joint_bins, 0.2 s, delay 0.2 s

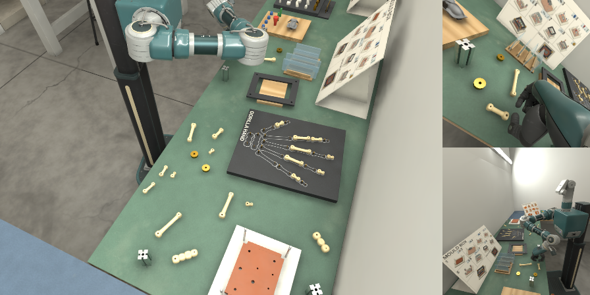R joints 84 -10 -99 112 55 -110 132, 340 183 29, 0 0 -100, 98 -22 0, 3, tips 18 34 107, 18 61 108, 7 43 74, -10 40 66, -22 40 60. Torso joints 655. Base. Camera 439 -959 877, -10 59 -80, 99 16 -1

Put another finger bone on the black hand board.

128 125 128 126 129 127 127 10 128 128 128 128 128 128 128 128 128 128 128 128 128 128 128 128 128 128 128
